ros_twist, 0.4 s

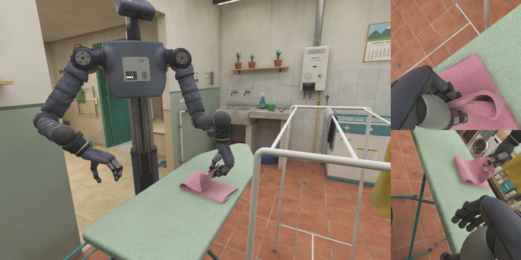R 379 -145 971, 1 8 -100, 0 100 8, 50, tips 15 14 124, 21 80 126, 4 79 126, -12 80 122, -28 82 109. L 449 267 957, -36 -43 -83, -59 -58 56, 6, tips 14 -31 127, 22 -52 126, 3 -51 126, -13 -47 122, -28 -49 110. Camera 1171 -4 1323, -94 26 -23, 27 96 -3

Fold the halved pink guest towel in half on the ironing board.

right_twist: {linear: {x: 0.000, y: 0.000, z: 0.000}, angular: {x: 0.00, y: 0.00, z: 0.00}}
right_gripper: {position: 0.050}
right_thumb: {thumb_x: 0.000, thumb_y: 0.000, thumb_z: 0.000}
right_index: {index_x: 0.000, index_y: 0.000, index_z: 0.000}
right_middle: {middle_x: 0.000, middle_y: 0.000, middle_z: 0.000}
right_ring: {ring_x: 0.000, ring_y: 0.000, ring_z: 0.000}
right_little: {little_x: 0.000, little_y: 0.000, little_z: 0.000}
left_twist: {linear: {x: 0.040, y: 0.067, z: -0.048}, angular: {x: -0.35, y: -0.05, z: 0.10}}
left_gripper: {position: 0.000}
left_thumb: {thumb_x: 0.000, thumb_y: 0.000, thumb_z: 0.000}
left_index: {index_x: 0.000, index_y: 0.000, index_z: 0.000}
left_middle: {middle_x: 0.000, middle_y: 0.000, middle_z: 0.000}
left_ring: {ring_x: 0.000, ring_y: 0.000, ring_z: 0.000}
left_little: {little_x: 0.000, little_y: 0.000, little_z: 0.000}
